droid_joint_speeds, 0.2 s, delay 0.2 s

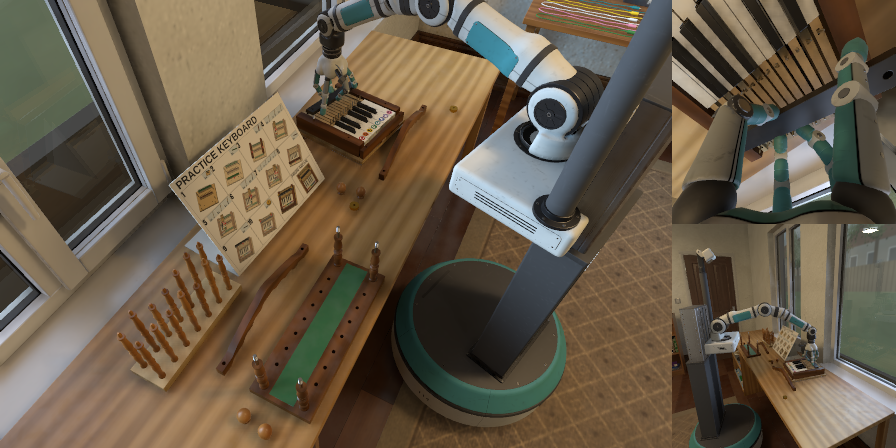R joints 1 67 56 0 57 -10, 764 -14 103, 0 0 -100, 99 15 0, 30, tips 0 -23 145, 95 -31 143, 15 17 146, -17 15 146, -89 -29 145. Torso joints 672. Base. Camera -160 909 1017, 44 -45 -77, -71 -70 0

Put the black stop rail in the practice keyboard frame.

[0.01, 0.04, -0.05, 0.00, 0.01, -0.01, 0.91, 0.000, 0.000, 0.000, 0.000, 0.000, 0.000, -0.006, 0.003, -0.002, 0.006, 0.001, -0.005, 0.000, 0.000, 0.000, 0.001, 0.000, 0.000, 0.00]
